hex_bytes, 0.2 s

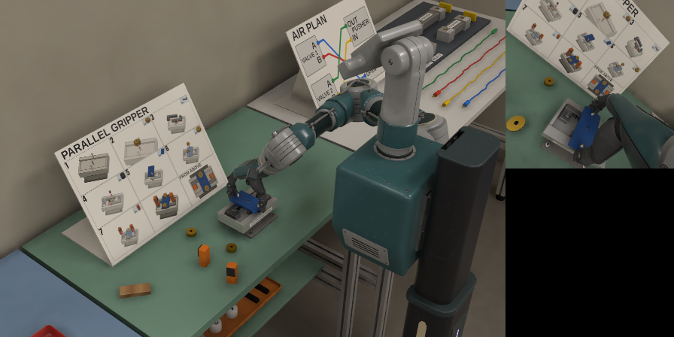R -16 1098 1384, 1 100 0, -78 0 63, 79, tips 15 1 125, 23 95 126, 6 95 125, -10 43 56, -22 42 51. Base. Camera 1162, 0 59 81, 100 0 0

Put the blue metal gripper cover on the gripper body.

80080080080080080029C7F67127FA80787C7F580187F802800800800800800800800800800
